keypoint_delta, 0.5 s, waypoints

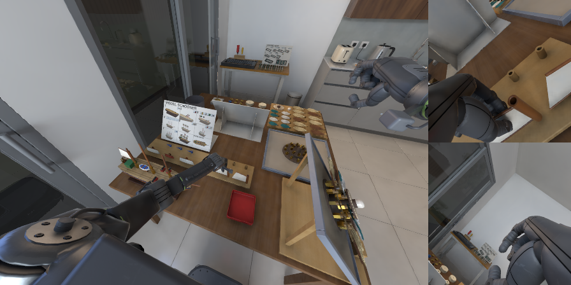R 299 136 306, 1 71 71, 1 -71 71, 11, tips 14 22 91, 15 56 91, 6 36 62, -8 33 56, -18 33 50. L 55 703 499, 3 100 -2, -36 0 -93, 1, tips 13 -31 105, 20 -44 106, 6 -45 105, -8 -35 48, -18 -35 43. Base. Camera 1516, 0 69 72, 100 0 0

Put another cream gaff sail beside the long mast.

R500500500500503497500497503t500499500i500500500m500500500r500501499l500500500 L463423465502499504498499495t502486494i498509497m499507497r500499499l500500500 B500500500
